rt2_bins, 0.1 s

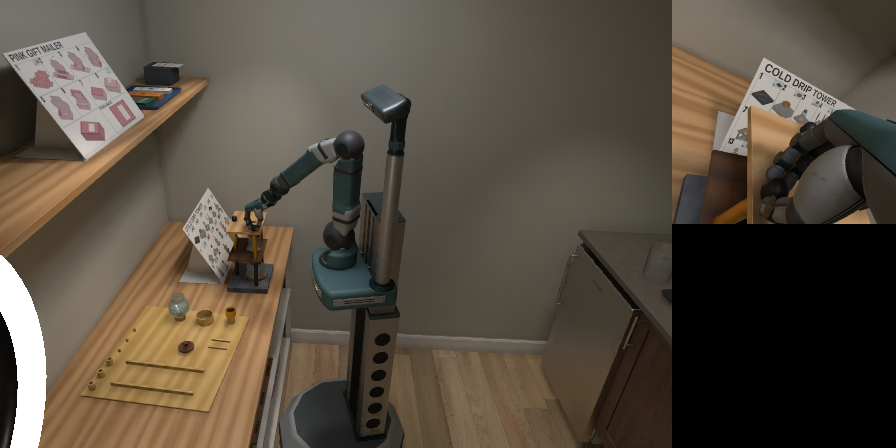R 349 -248 309, 3 0 -100, 71 -70 3, 14, tips 14 32 124, 24 60 125, 6 62 125. Base. Camera 416 1514 1252, -20 -86 -47, -98 20 4

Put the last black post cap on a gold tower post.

0 129 127 127 128 128 128 216 128 126 128 128 130 128 128 130 128 128 128 128
